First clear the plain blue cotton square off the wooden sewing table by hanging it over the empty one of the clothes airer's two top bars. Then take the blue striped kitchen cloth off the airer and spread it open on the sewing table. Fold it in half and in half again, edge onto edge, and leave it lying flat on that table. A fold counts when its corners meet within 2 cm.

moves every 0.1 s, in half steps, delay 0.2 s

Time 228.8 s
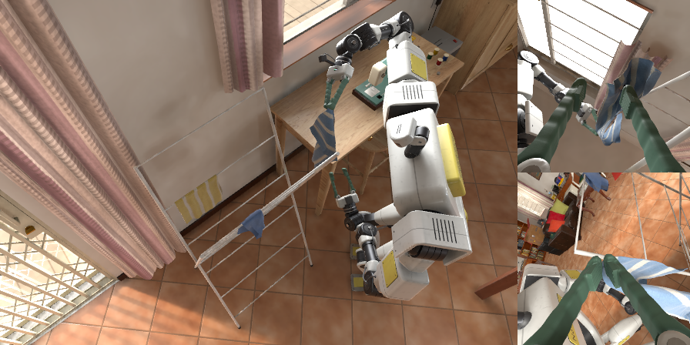C559 R557769485467541415444564552002e643766595 L581879482471447580404515475050e610886349

L495496504518524476500
L495498504515524476500
L495496504515522476500
L495496504515522476500
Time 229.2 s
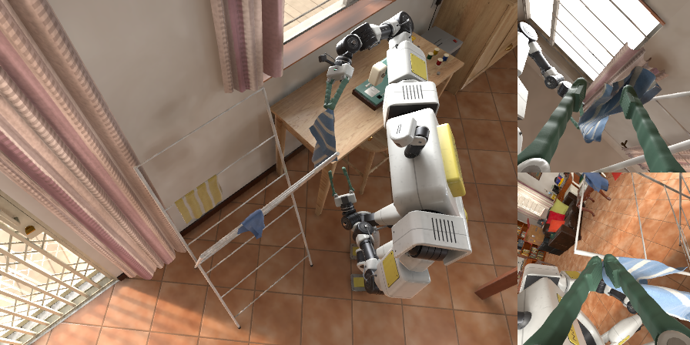C559 R557769485467541415444564552002e643766595 L580878483475442578406534495050e611887352

L497496505516524475500
L495498504516524475500
L495498504517522477500
L495498504517522477500
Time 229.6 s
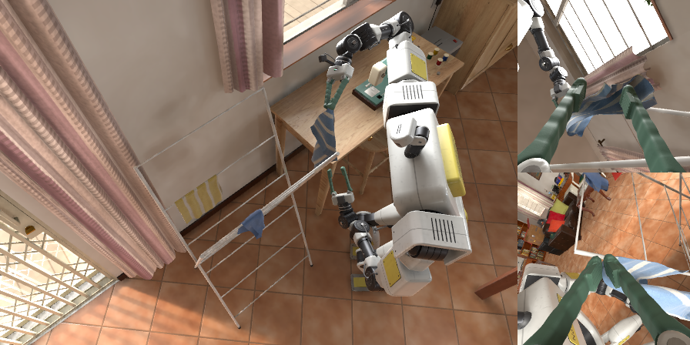C559 R557769485467541415444564552002e643766595 L579877484477438575415551516050e613887356

L495496504516524475500
L495496504515524476500
L493498503515522476500
L495496504516522475500
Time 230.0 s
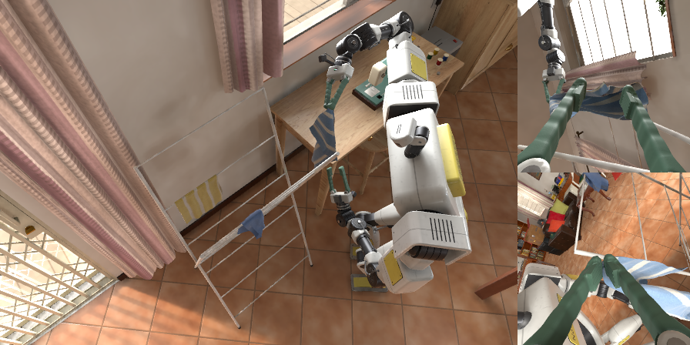C559 R557769485467541415444564552002e643766595 L578876485478433571428561534050e615887360

L495498504515522476500
L495496504515522476500
L493498503515522476500
L495496504514520478500
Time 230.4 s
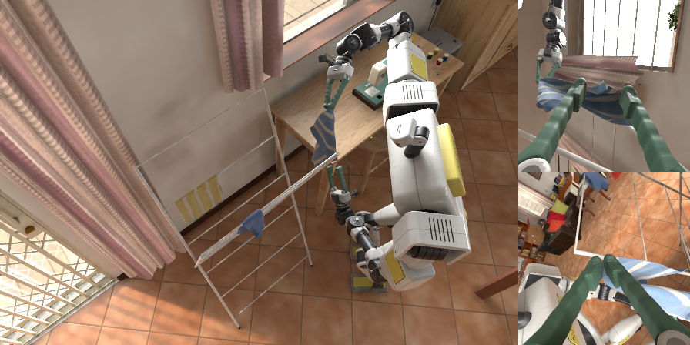C559 R557769485467541415444564552002e643766595 L577876486477429567447567553050e618887365

L495498504512518481500
L496498502509512486500
L497500501504508493500
L500500500
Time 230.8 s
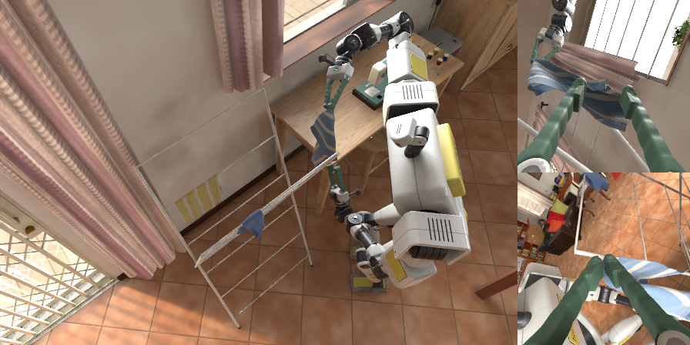C559 R557769485467541415444564552002e643766595 L576875486475426563470567567050e621887370

hold
hold
hold
L500500500501500498500
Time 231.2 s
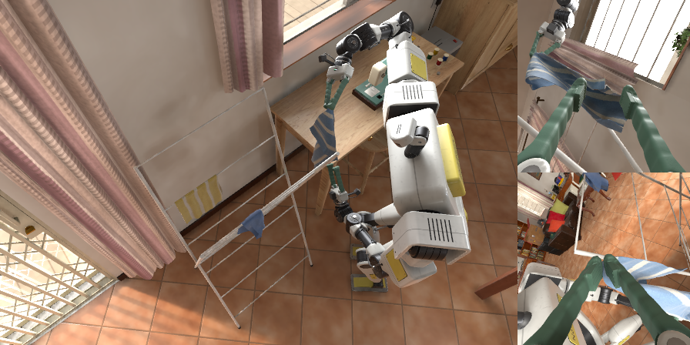C559 R557769485467541415444564552002e643766595 L575875486475426563472567569050e620887370

hold
hold
hold
hold
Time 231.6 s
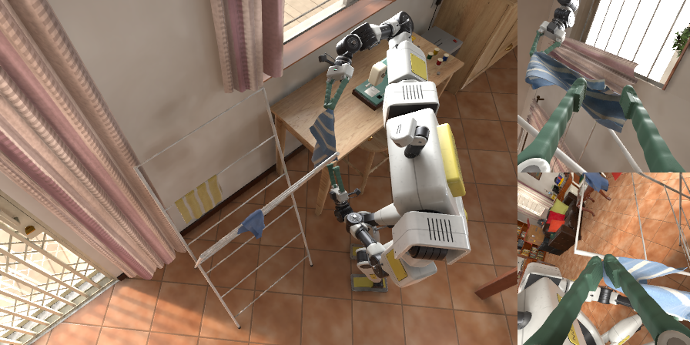C559 R557769485467541415444564552002e643766595 L575875486475426562473567569050e621887370

hold
hold
hold
hold
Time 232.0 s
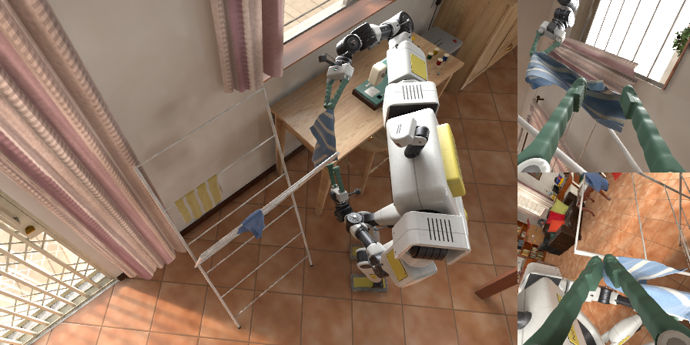C559 R557769485467541415444564552002e643766595 L575875486475426562473567569050e621887370

hold
hold
hold
hold
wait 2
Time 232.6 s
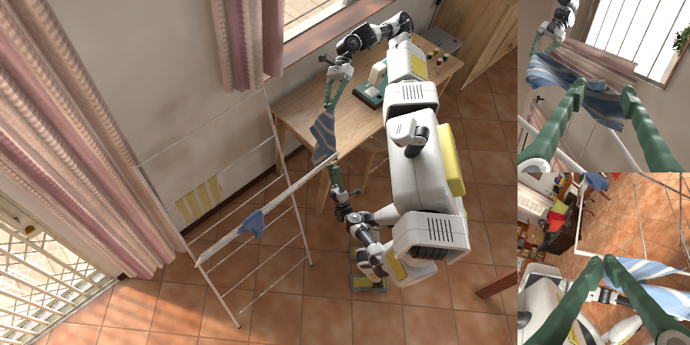C559 R557769485467541415444564552002e643766595 L575875486475426562473567569050e621887370

hold
hold
hold
hold
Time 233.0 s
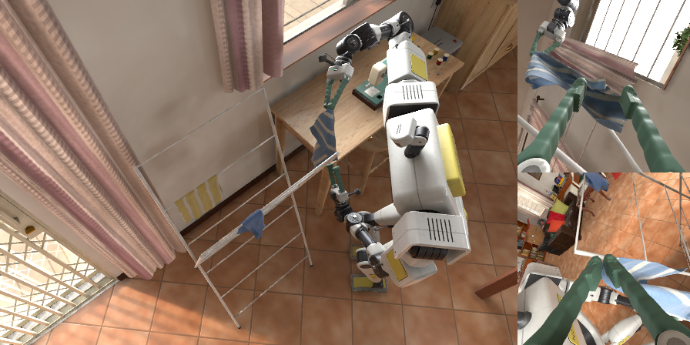C559 R557769485467541415444564552002e643766595 L575875486475426562473567569050e621887370

hold
hold
hold
hold
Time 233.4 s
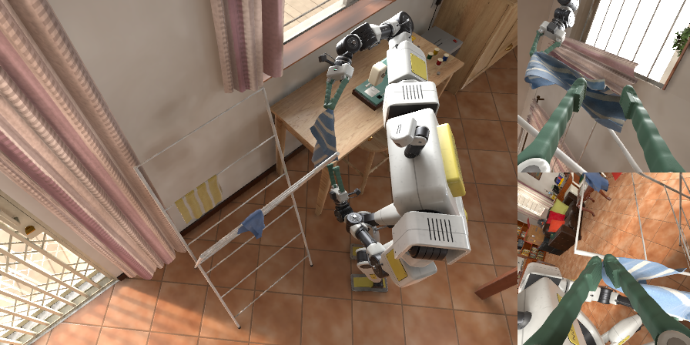C559 R557769485467541415444564552002e643766595 L575875486475426562473567569050e621887370

hold
hold
hold
hold
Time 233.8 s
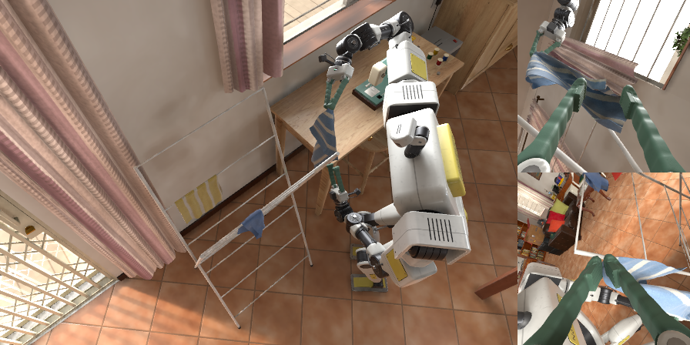C559 R557769485467541415444564552002e643766595 L575875486475426562473567569050e621887370

hold
hold
hold
hold
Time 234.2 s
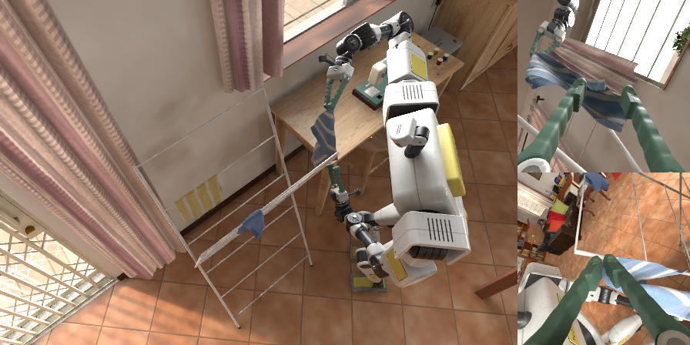C559 R557769485467541415444564552002e643766595 L575875486475426562473567569050e621887370

hold
hold
hold
hold
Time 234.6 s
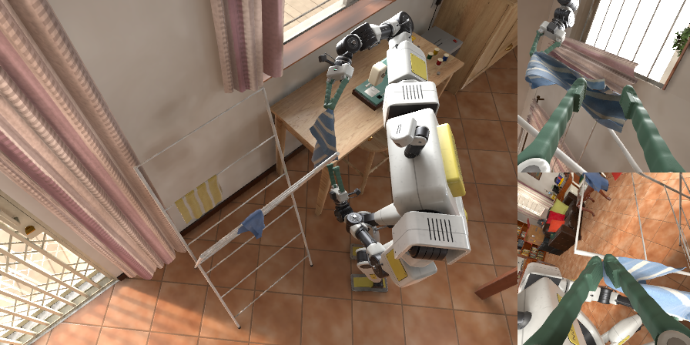C559 R557769485467541415444564552002e643766595 L575875486475426562473567569050e621887370

hold
hold
hold
hold
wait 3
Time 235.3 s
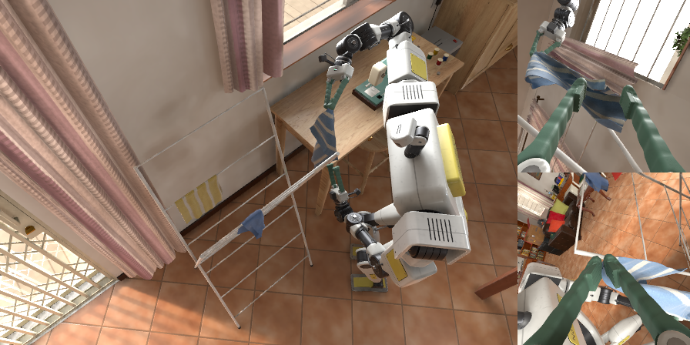C559 R557769485467541415444564552002e643766595 L575875486475426562473567569050e621887370

L499490509
L496478518500500500497
L495472523
L495474523
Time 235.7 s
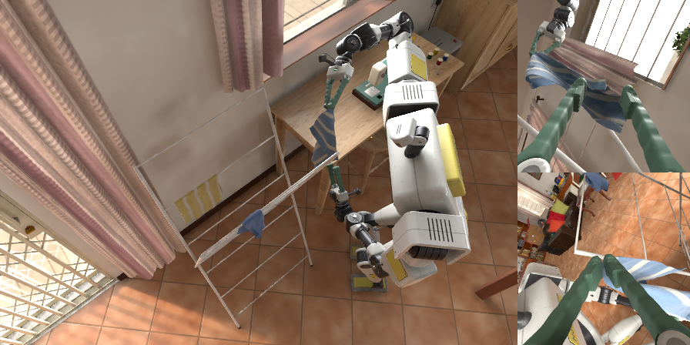C559 R557769485467541415444564552002e643766595 L575874488475426562473567569050e620887371

L496474521
L496474521
L494474520
L496478518
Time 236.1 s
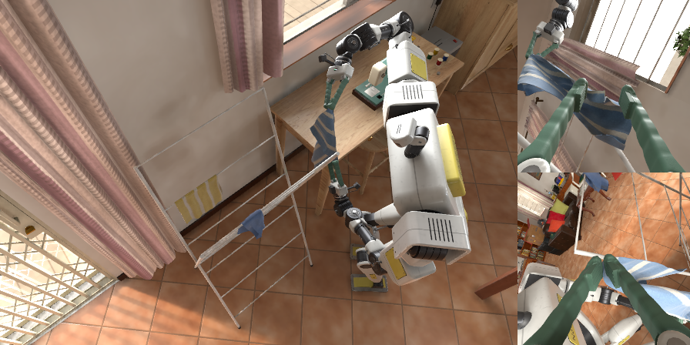C559 R557769485467541415444564552002e643766595 L574868493475426562473567569047e619886374

L498486511
hold
L500500500
hold
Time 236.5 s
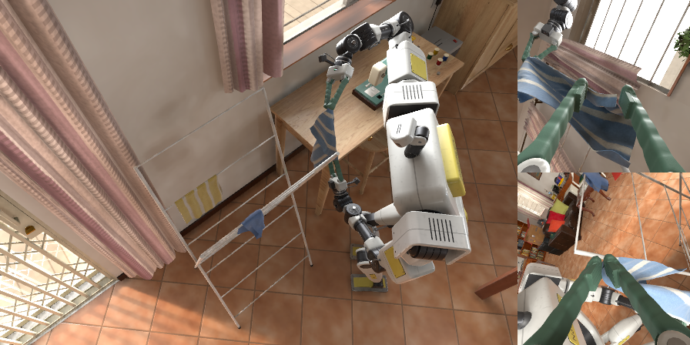C559 R557769485467541415444564552002e643766595 L573864496475426562473567569047e618886375

hold
L500500500500500500460
L500500500500500500460
L500500500500500500460
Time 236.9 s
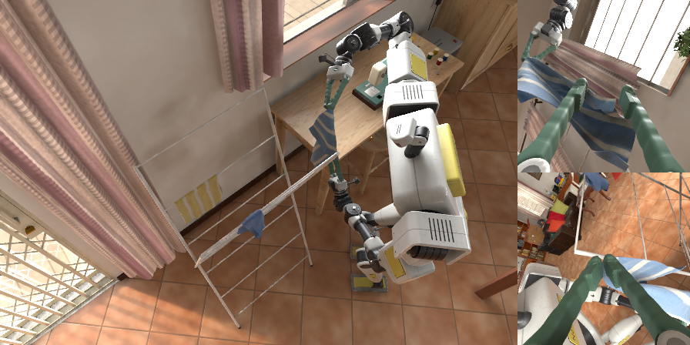C559 R557769485467541415444564552002e643766595 L573864496475426562473567569047e618886375

L500500500500500500466
hold
hold
hold
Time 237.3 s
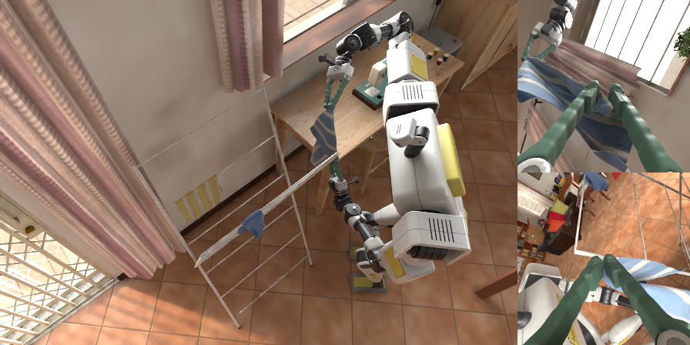C559 R557769485467541415444564552002e643766595 L573864496475426562473567569002e618886375

hold
hold
hold
hold
